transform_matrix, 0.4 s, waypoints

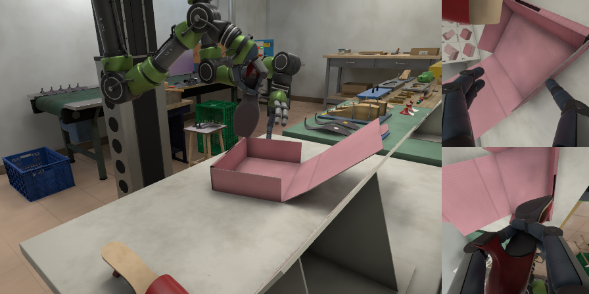R 500 -71 1070, 21 28 -94, -97 -7 -24, 0, tips 0 -7 141, 12 2 141, -12 13 145. L 497 62 918, 26 -68 -69, -57 47 -67, 104, tips 0 61 146, 12 -59 147, -12 -60 147. Base. Camera 924 -817 1213, -56 76 -34, 81 58 -4
right matrix: 0.129 -0.969 0.208 0.500 -0.957 -0.067 0.284 -0.071 -0.261 -0.236 -0.936 1.070; gripper: 0.000; thumb: 0.000 -0.007 0.141; index: 0.012 0.002 0.141; middle: -0.012 0.013 0.145
left matrix: -0.781 -0.570 0.255 0.497 -0.565 0.471 -0.677 0.062 0.266 -0.673 -0.690 0.918; gripper: 0.104; thumb: 0.000 0.061 0.146; index: 0.012 -0.059 0.147; middle: -0.012 -0.060 0.147
base: 0.000 0.000 0.000

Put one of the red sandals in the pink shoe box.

right matrix: 0.129 -0.970 0.208 0.500 -0.957 -0.067 0.284 -0.071 -0.261 -0.236 -0.936 1.070; thumb: 0.000 0.003 0.135; index: 0.012 0.002 0.140; middle: -0.012 0.001 0.140
left matrix: -0.511 -0.785 0.350 0.489 -0.632 0.067 -0.772 0.025 0.583 -0.616 -0.530 0.940; middle: -0.012 -0.059 0.147
